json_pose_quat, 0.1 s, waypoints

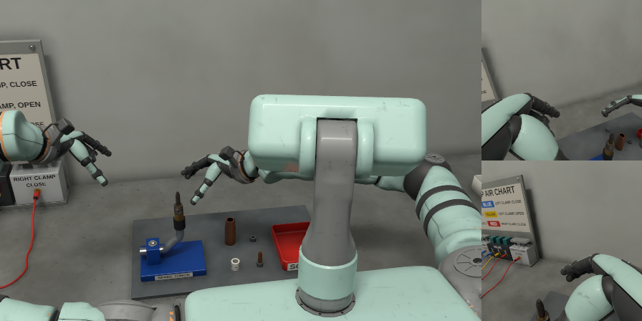R 508 128 212, -6 76 -64, 100 8 0, 81, tips 13 -10 103, 20 89 104, 6 89 105. L 465 286 301, -1 -67 -74, -100 1 1, 61, tips 13 11 103, 13 -89 104, 5 -37 62. Base. Camera -357 172 805, 84 -14 -52, -16 -99 1
{"right": {"position": [0.508, 0.128, 0.212], "rotation": [0.310, -0.616, -0.665, -0.287], "gripper": 0.081, "thumb": [0.013, -0.010, 0.103], "index": [0.020, 0.089, 0.104], "middle": [0.006, 0.089, 0.105]}, "left": {"position": [0.465, 0.286, 0.301], "rotation": [0.256, 0.658, -0.663, 0.250], "gripper": 0.061, "thumb": [0.013, 0.011, 0.103], "index": [0.013, -0.089, 0.104], "middle": [0.005, -0.037, 0.062]}, "base": [0.000, 0.000, 0.000]}

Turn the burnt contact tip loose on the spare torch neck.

{"right": {"position": [0.507, 0.140, 0.199], "rotation": [0.306, -0.622, -0.661, -0.287], "gripper": 0.069, "thumb": [0.013, 0.001, 0.104], "index": [0.020, 0.078, 0.105], "middle": [0.006, 0.077, 0.105]}, "left": {"position": [0.465, 0.285, 0.301], "rotation": [0.258, 0.658, -0.660, 0.254], "thumb": [0.013, 0.010, 0.103], "index": [0.014, -0.089, 0.104], "middle": [0.005, -0.036, 0.063]}}
